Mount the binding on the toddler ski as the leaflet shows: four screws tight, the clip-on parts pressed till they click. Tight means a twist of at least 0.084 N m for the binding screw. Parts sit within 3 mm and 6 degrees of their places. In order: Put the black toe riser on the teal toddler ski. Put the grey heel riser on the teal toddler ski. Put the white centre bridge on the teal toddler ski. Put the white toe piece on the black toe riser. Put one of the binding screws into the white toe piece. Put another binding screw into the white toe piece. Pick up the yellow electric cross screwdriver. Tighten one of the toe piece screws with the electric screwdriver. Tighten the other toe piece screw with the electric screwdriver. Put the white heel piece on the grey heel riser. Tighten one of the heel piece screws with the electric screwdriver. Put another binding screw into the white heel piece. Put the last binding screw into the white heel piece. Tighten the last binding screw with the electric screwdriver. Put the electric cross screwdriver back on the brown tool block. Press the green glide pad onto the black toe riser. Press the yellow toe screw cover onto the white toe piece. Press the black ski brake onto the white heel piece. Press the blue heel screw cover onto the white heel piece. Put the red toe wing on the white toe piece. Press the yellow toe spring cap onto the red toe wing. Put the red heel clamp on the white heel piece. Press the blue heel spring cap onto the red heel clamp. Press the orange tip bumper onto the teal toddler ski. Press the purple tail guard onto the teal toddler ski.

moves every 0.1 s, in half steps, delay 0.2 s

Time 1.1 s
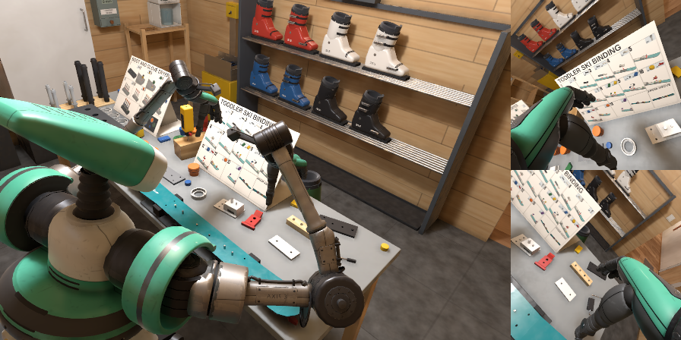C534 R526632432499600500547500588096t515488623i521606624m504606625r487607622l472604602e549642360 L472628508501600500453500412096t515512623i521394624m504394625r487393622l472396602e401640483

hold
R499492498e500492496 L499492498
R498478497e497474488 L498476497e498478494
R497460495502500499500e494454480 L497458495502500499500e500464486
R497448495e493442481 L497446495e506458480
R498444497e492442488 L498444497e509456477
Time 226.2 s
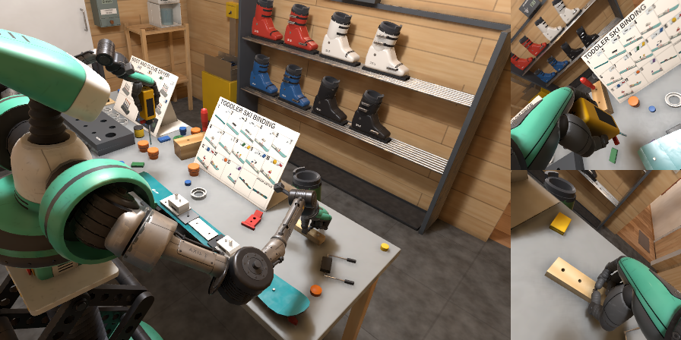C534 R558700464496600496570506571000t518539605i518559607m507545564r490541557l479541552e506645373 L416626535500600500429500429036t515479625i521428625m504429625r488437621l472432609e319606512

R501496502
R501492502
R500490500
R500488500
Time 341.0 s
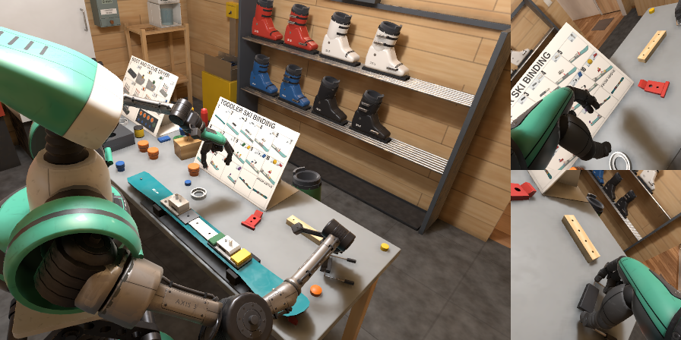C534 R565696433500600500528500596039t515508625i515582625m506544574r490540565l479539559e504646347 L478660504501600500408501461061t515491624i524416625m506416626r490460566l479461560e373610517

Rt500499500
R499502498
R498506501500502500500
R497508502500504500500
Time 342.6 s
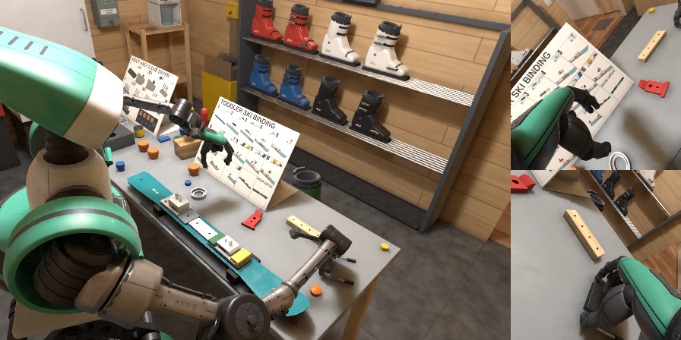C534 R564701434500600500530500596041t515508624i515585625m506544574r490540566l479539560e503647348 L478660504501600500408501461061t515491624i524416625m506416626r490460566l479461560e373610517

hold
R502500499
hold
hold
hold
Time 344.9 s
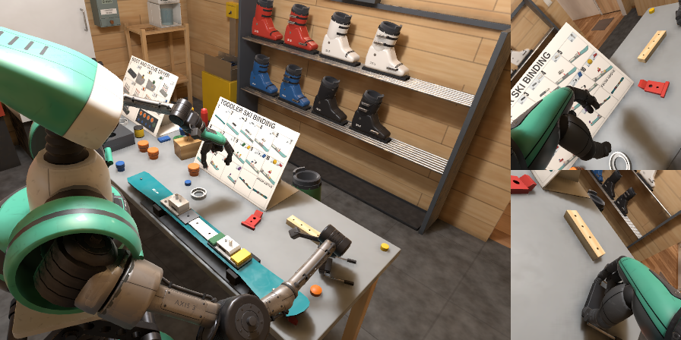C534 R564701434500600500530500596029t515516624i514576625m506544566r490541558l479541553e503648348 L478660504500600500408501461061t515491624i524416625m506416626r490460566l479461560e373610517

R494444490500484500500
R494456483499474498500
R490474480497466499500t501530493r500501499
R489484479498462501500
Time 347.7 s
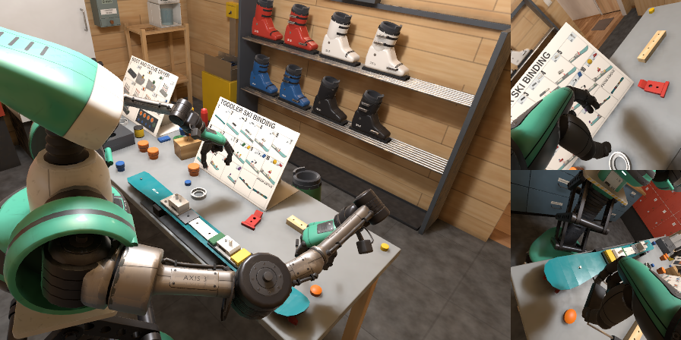C534 R548671404500600500401500512030t515516624i514576625m506545563r490542556l478542551e512626351 L478660504500600500408501461061t515491624i524416625m506416626r490460566l479461560e373610517

R494494490498482501500e502480496
R498496494500492500500
hold
hold
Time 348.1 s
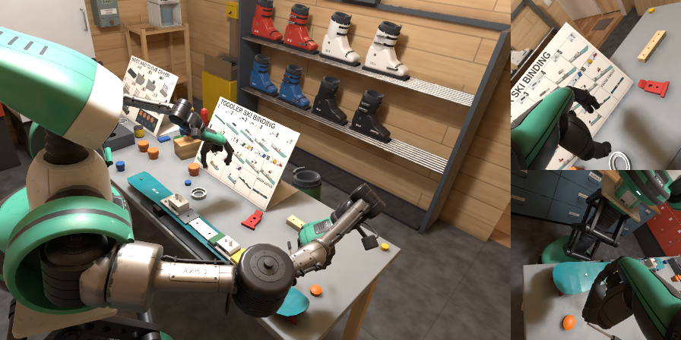C534 R547669401500600500400500495030t515516624i514576625m506545563r490542556l478542551e513620350 L478660504500600500408501461061t515491624i524416625m506416626r490460566l479461560e373610517

hold
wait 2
R499498503
hold
hold
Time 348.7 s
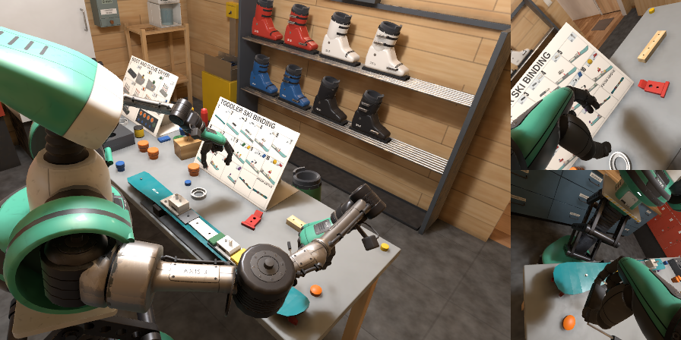C534 R547669401500600500400500495030t515516624i514576625m506545563r490542556l478542551e513619349 L478660504500600500408501461061t515491624i524416625m506416626r490460566l479461560e373610517

hold
B499502502
B497507507
B494514514
B490522521
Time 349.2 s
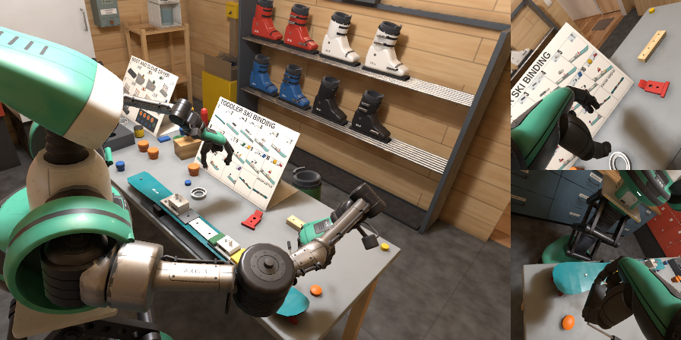C534 R547669402500600500400500495030t515516624i514576625m506545563r490542556l478542551e513619350 L478660504500600500408500461061t515491624i524416625m506416626r490460566l479461560e373610517

B487529528
B484535535
B482539540
B480543543
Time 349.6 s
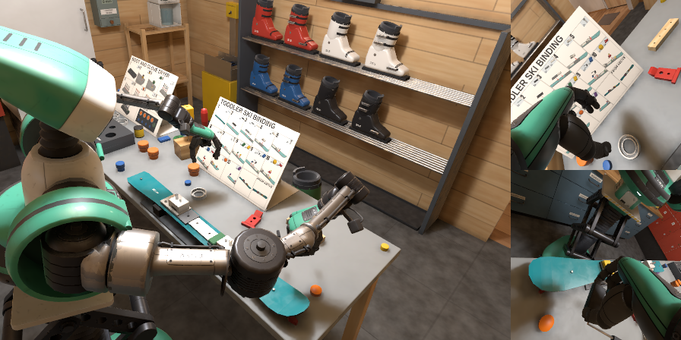C534 R539669416500600501401500489030t515516624i514576625m506545563r490542556l478542551e508619362 L465660514500600501411500455061t515491624i524416625m506416626r490460566l479461560e359610521

B479546545
B478547547
B478546547
B478544545
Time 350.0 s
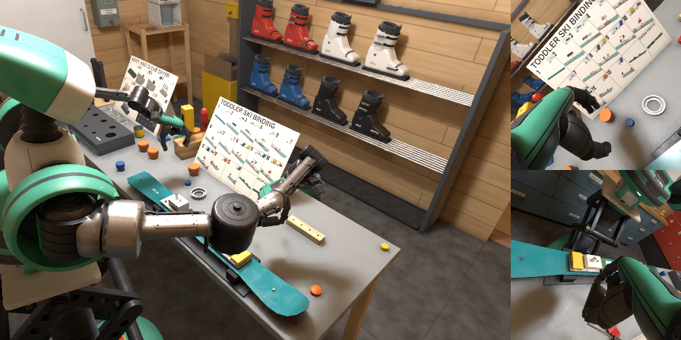C534 R521669445500600500403500477030t515516624i514576625m506545563r490542556l478542551e496619387 L435660533500600500417500445061t515491624i524416625m506416626r490460566l479461560e329610527

B480542541
B483537537
B486532532
B488525526
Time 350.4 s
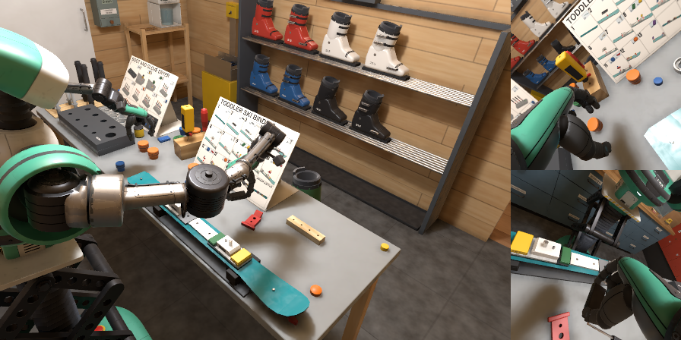C534 R496669472500600500406500465030t515516624i514576625m506545563r490542556l478542551e480619412 L400660548501600500425501434061t515491624i524416625m506416626r490460566l479461560e296610528

B492518518
B496510510
hold
hold
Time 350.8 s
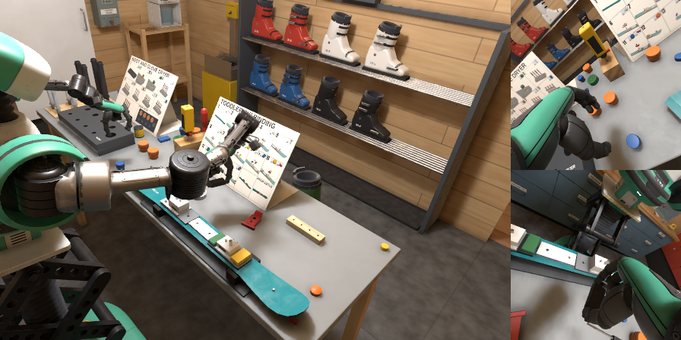C534 R481669487500600500410500457030t515516624i514576625m506545563r490542556l478542551e470619425 L378661555501600500430501429061t515491624i524416625m506416626r490460566l479461560e277610527

hold
hold
hold
hold
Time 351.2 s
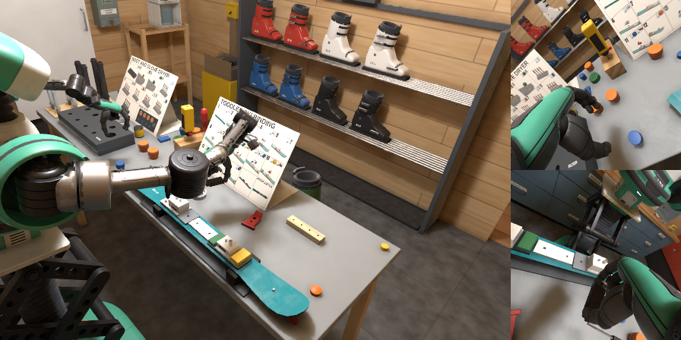C534 R480669488500600500410500457030t515516624i514576625m506545563r490542556l478542551e469619427 L378660556500600500430500428061t515491624i524416625m506416626r490460566l479461560e275610527

hold
hold
R495482492500496500500
R484466482503492501500e515478471
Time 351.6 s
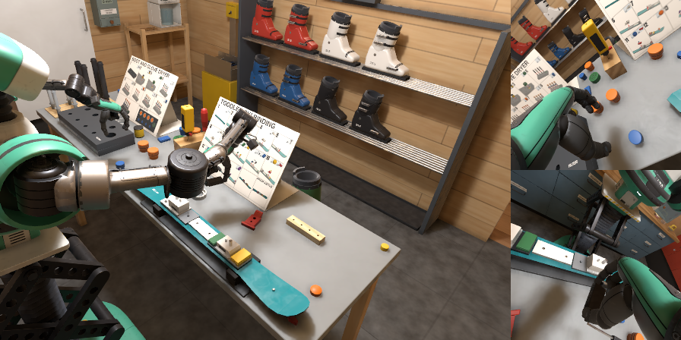C534 R480669488500600500410500457030t515516624i514576625m506545563r490542556l478542551e469619427 L377660556500600500430501428061t515491624i524416625m506416626r490460566l479461560e275610527

R462470455504482502500e528468440
R443488429505470504500e532468416
R432514415504464507500e526488410
R434532419505466508500e516506421
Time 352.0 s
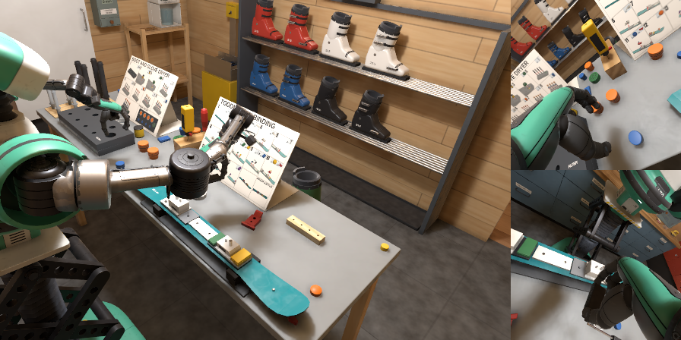C534 R476664484500600502413501451030t515515624i514576625m506545563r490542556l478542551e472615420 L378660556500600500430501428061t515491624i524416625m506416626r490460566l479461560e276610527

R450560440503474508500e506522446
R469580463502484506500e501530471
R485574484
R495554496t501530492r500501500
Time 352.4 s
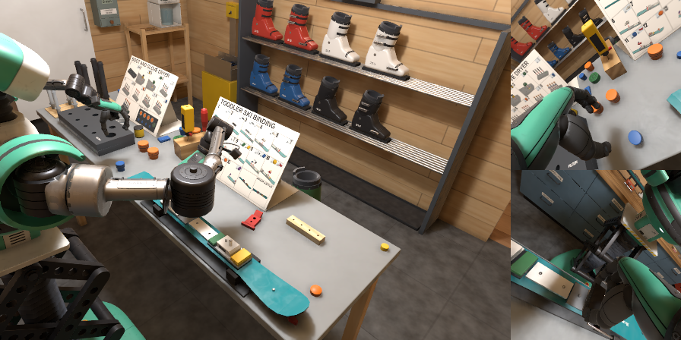C534 R464671468495600505426500432030t515515624i514576625m506545563r490542556l478542551e476616404 L378660555500600500430501428061t515491624i524416625m506416626r490460566l479461560e276610527

R500526500
hold
hold
R500500500
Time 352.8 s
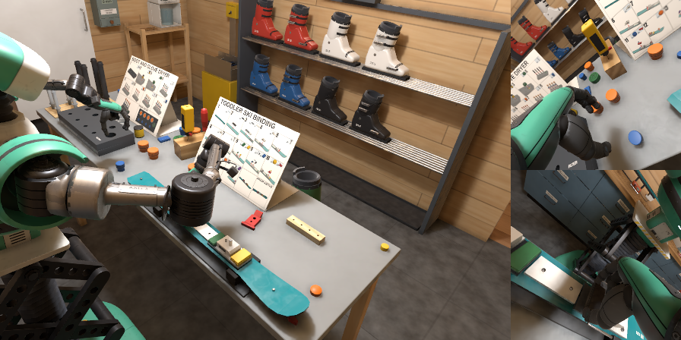C534 R462683466493600505428498430030t514516624i514576625m506545563r490543556l478542551e476620403 L378660556500600500430500428061t515491624i524416625m506416626r490460566l479461560e276610527

R498504501
R497508502502500503500
R497508502
R498510501
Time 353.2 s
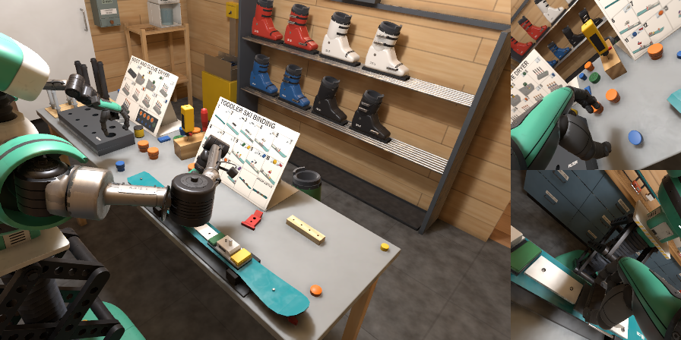C534 R462683466493600505428499430030t514516624i514576625m506545563r490543556l478542551e475620403 L378660556500600500430501428061t515491624i524416625m506416626r490460566l479461560e276610527

R498512501503500501500
R498512501
R500510500
R500508500
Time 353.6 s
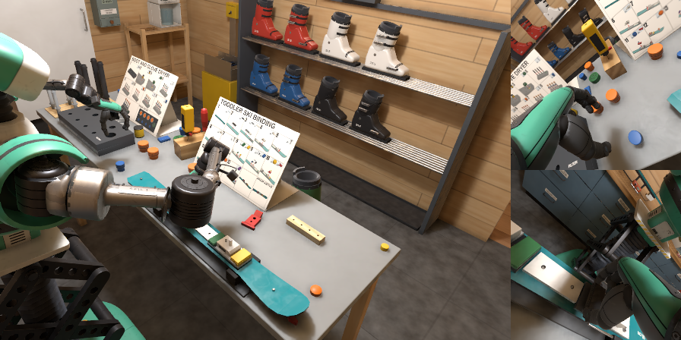C534 R461685466492599506428498430030t514516624i514576625m506545563r490543556l478542551e475622403 L378660556500600500430501428061t515491624i524416625m506416626r490460566l479461560e276610527

R499506498
R499506498
R500506500
R500508500
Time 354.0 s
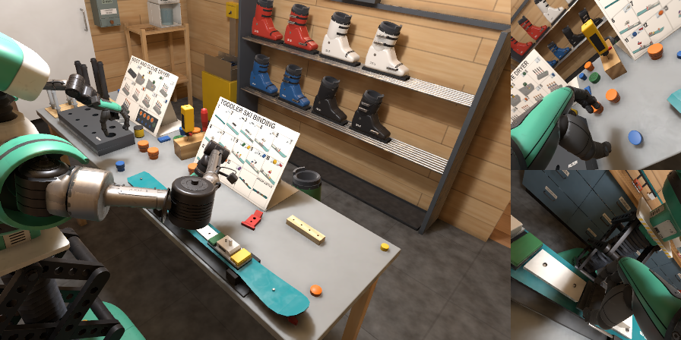C534 R461687466492599507428499430030t514516624i514576625m506545563r490543556l478542551e475622403 L378660556500600500430501428061t515491624i524416625m506416626r490460566l479461560e276610527

R500508500
R500510500
R500500500
hold
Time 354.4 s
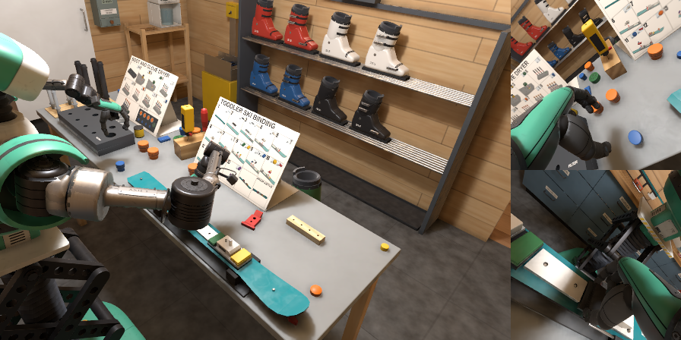C534 R461688466492599507428499430030t513515624i514576625m506545563r490543556l478542551e475623403 L377660556500600501430501428061t515491624i524416625m506416626r490460566l479461560e276610527

hold
Rt503531493
hold
hold
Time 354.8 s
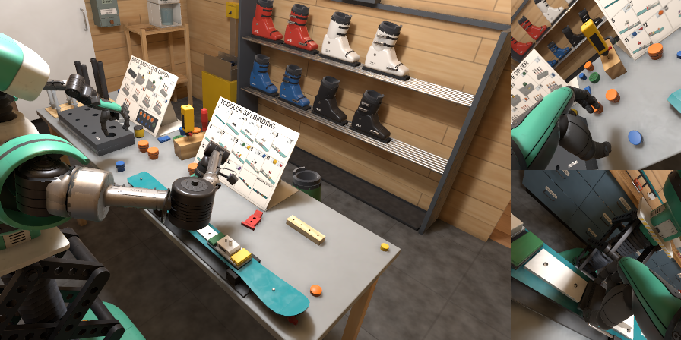C534 R461688466491599507428499430030t514515624i514575625m506545563r490543556l478542551e475623403 L377660556500600500430501428061t515491624i524416625m506416626r490460566l479461560e276610527

R498500501
hold
hold
R500496500
R500494500
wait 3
R500498500t503524495i503478495
Rt501508499i501493499
Rt500499500i500501500
Ri500501500
R500500500t500498500i500501500
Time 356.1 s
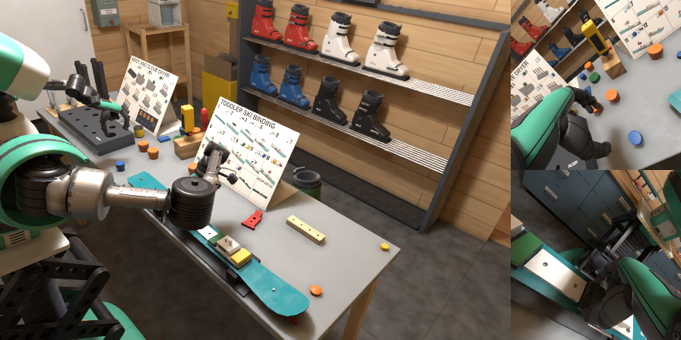C534 R461688466491599507429499430031t514515624i515576625m506545563r490543556l478542551e475623403 L378660556500600500430501428061t515491624i524416625m506416626r490460566l479461560e275610527

Rt500498500i500501500
Rt500494500i500505500m500500502r500499501l500499501
Rt500495500i500507500m500499505r500500503l501498503
Rt500498500i500505500m500500506r500499504l500498505
Rt501500500m500500506l500499503
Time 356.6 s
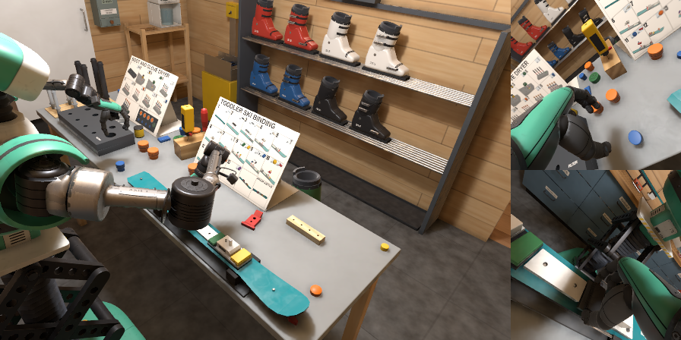C534 R461688466492599507428499430037t514511624i515580625m506545564r490543556l478541551e475623403 L377660556500600500430501428061t515491624i524416625m506416626r490460566l479461560e276610527

R499498498t501501500m500500506r500497504l500500502
R499488498r500498504l501500502
R500478500t500501500i500499500
R500476500r500500502l500500502
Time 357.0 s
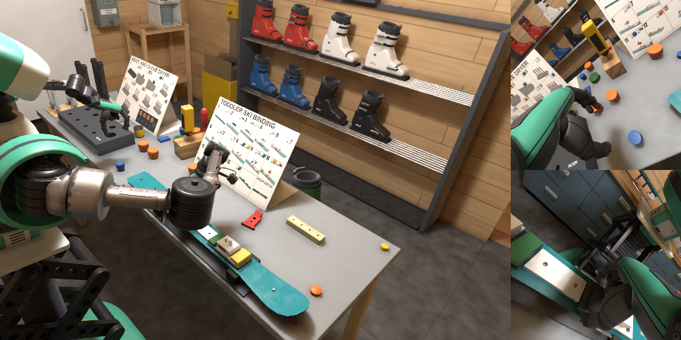C534 R461688466492599507428499430041t515508624i515585625m506544571r490541561l478539555e475623403 L378660556500600500430501428061t515491624i524416625m506416626r490460566l479461560e276610527

R500478500r500500502l500500502
R500486500
Rm500500501l500500502
hold
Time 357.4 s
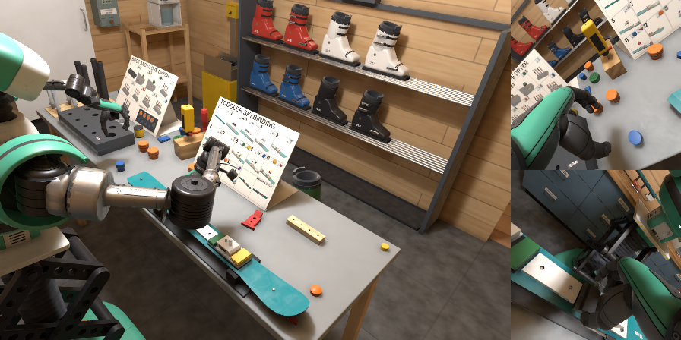C534 R461683466492599507428499430040t515509624i515584625m506544574r490540565l478539558e475621403 L378660556500600500430501428061t515491624i524416625m506416626r490460566l479461560e276610527

hold
R500480500500502500500 L505494511
R502460499500506500500 L513494527500502500500
R505456497497516499500 L523512552500504500500
R507468493497528499500 L533536571500504500500i500499500m500499500
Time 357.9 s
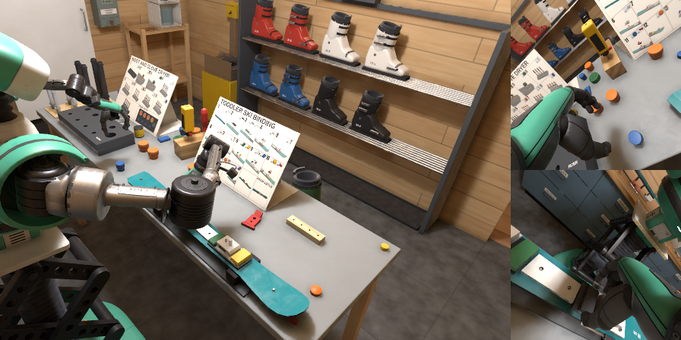C534 R461681466492599507428499431040t515509624i515584625m506544574r490540566l478539560e476621402 L378660556500600500430501428061t515491624i524416625m506416626r490460566l479461560e276610527

R508480495500536500500 L540550586500506500500
R510490494500538500500e502490466 L542554589500506500500t500501500
R510492494498538501500 L542552589502506499500
R510492494498538501500 L541552590503506501500i500499500m500499500
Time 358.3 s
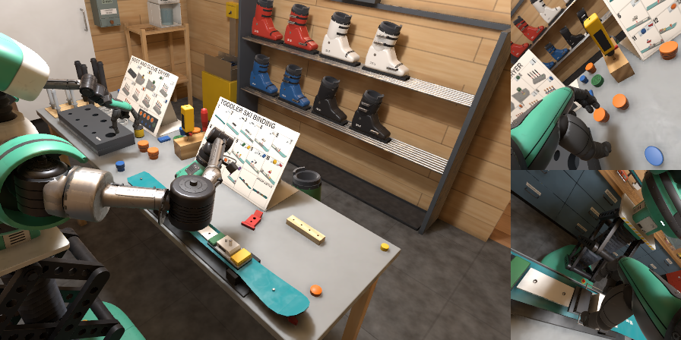C534 R462674465494600507417499444040t515509624i515584625m506544574r490540566l478539560e476619398 L384666570500600500428500431061t515491624i524415625m506415625r490460566l479461560e284611534

R509494492500538500500 L541554590503506501500
R511494491500538500500 L542554589502504499500e575518526
R512492492498538501500 L542552589502504499500
R510492494498538501500 L542550592502506499500
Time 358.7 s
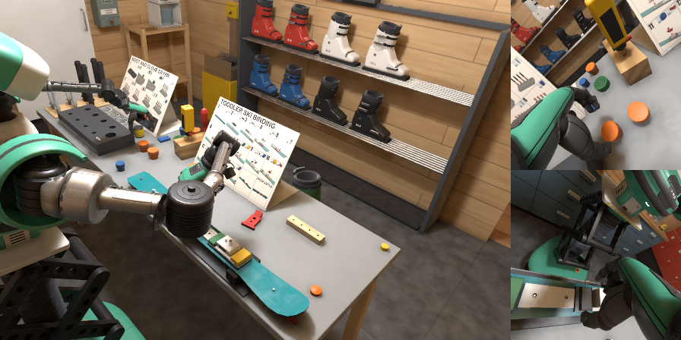C534 R465673464496600508405499469040t515509624i515584625m506544574r490540566l478539560e476618391 L393677589499600499425499434063t515492624i524414625m506414625r490460566l479461560e298616540

R510492494500538500500 L539550587502506499500
R509492492500538500500 L535548577504504500500
R509492492498538501500 L524542553504502500500
R509494492498538501500 L513536527
